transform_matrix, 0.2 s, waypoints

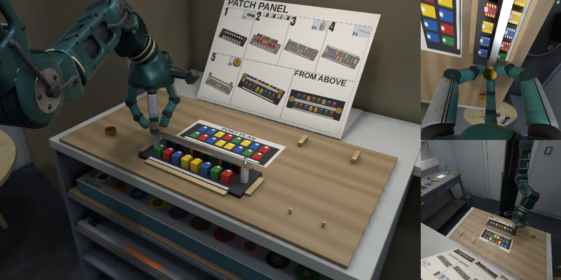R 529 -94 78, 0 1 -100, -71 71 0, 25, tips 0 -23 153, 17 10 151, -18 10 151. Base. Camera -178 -289 464, 86 9 -51, 10 -99 0
matrix: -0.707 -0.707 0.002 0.529 -0.707 0.707 0.009 -0.094 -0.007 0.005 -1.000 0.078; gripper: 0.025; thumb: 0.000 -0.023 0.153; index: 0.017 0.010 0.151; middle: -0.018 0.010 0.151
base: 0.000 0.000 0.000

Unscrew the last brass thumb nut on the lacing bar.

matrix: -0.954 -0.300 0.005 0.529 -0.300 0.954 0.003 -0.094 -0.005 0.001 -1.000 0.079; gripper: 0.035; thumb: 0.000 -0.027 0.152; index: 0.022 0.013 0.152; middle: -0.023 0.013 0.152
base: 0.000 0.000 -0.001
